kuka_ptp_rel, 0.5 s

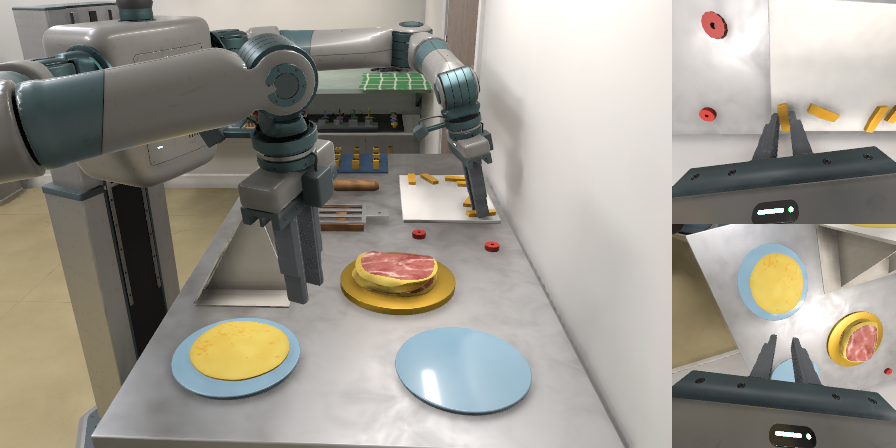R joints 97 55 -87 102 -79 91 -133, 595 -317 131, 0 14 -99, 0 99 14, 28. L joints 92 41 -98 101 -105 84 -85, 670 263 25, 21 14 -97, -55 83 0, 18. Torso joints 653. Camera 913 -831 478, -43 81 -41, 89 46 -2

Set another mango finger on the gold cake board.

L: PTP_REL {A1 5.03, A2 -1.88, A3 2.84, A4 3.10, A5 5.07, A6 5.80, A7 3.16}
L: GRIP(14.6)
